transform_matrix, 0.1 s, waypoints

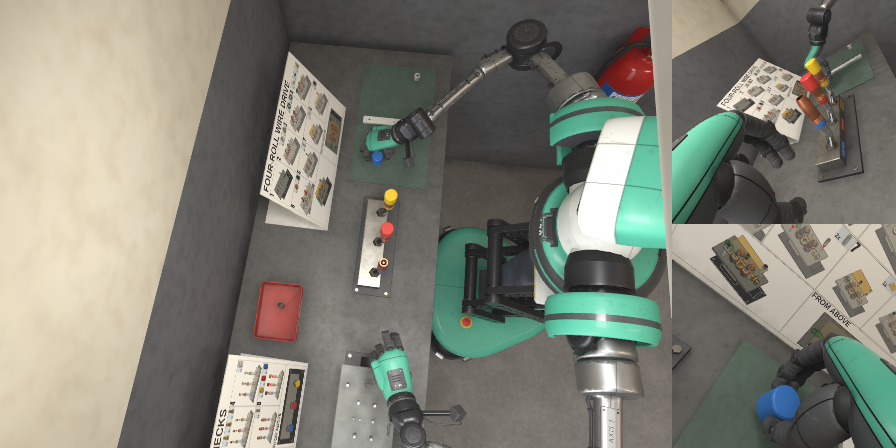R 506 -248 58, -1 0 -100, 100 -1 -1, 25, tips 15 25 124, 23 65 125, 7 66 125, -10 43 55, -22 42 51. L 418 304 208, 14 -38 -91, -32 86 -40, 37, tips 15 -21 124, 24 -73 125, 6 -73 125, -10 -41 66, -21 -40 59. Base. Camera 493 336 1281, 8 -28 -96, -99 -13 -5
right matrix: 0.007 1.000 -0.006 0.506 1.000 -0.007 0.002 -0.248 0.002 -0.006 -1.000 0.058; gripper: 0.025; thumb: 0.015 0.025 0.124; index: 0.023 0.065 0.125; middle: 0.007 0.066 0.125; ring: -0.010 0.043 0.055; little: -0.022 0.042 0.051
left matrix: -0.938 -0.316 0.143 0.418 -0.347 0.858 -0.379 0.304 -0.003 -0.405 -0.915 0.208; gripper: 0.037; thumb: 0.015 -0.021 0.124; index: 0.024 -0.073 0.125; middle: 0.006 -0.073 0.125; ring: -0.010 -0.041 0.066; little: -0.021 -0.040 0.059
base: 0.000 0.000 0.000

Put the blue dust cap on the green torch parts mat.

right matrix: -0.002 1.000 0.001 0.507 1.000 0.002 -0.006 -0.248 -0.006 0.001 -1.000 0.026; gripper: 0.011; thumb: 0.017 0.045 0.118; index: 0.022 0.055 0.122; middle: 0.006 0.056 0.121; ring: -0.010 0.044 0.055
left matrix: -0.937 -0.319 0.144 0.418 -0.350 0.858 -0.377 0.304 -0.003 -0.403 -0.915 0.208; gripper: 0.038; middle: 0.006 -0.074 0.125; ring: -0.010 -0.041 0.065; little: -0.021 -0.039 0.059
base: 0.000 0.000 0.001
